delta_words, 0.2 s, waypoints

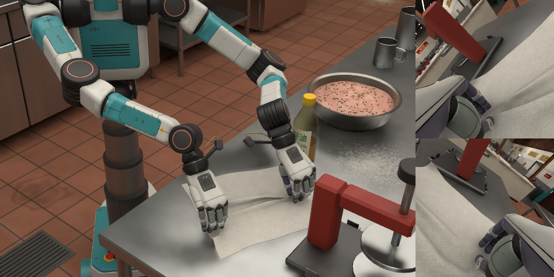R 25 900 999, 4 100 1, 50 -1 -87, 13, tips 15 35 120, 21 64 123, 4 61 122, -13 65 119, -28 67 108. L 232 900 1101, 9 100 4, -50 1 87, 13, tips 15 -35 121, 21 -62 122, 4 -63 123, -12 -64 120, -28 -65 108. Camera 914, 0 55 84, 100 -1 0

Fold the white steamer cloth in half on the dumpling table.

R left 1 down 5 away 1 tipaway 0 open 22t500486502i500503500m499514502r500503500l500503500 L left 1 down 6 away 3 tipaway 1 open 18t500513502i501492501m500496500r500497500l500497500
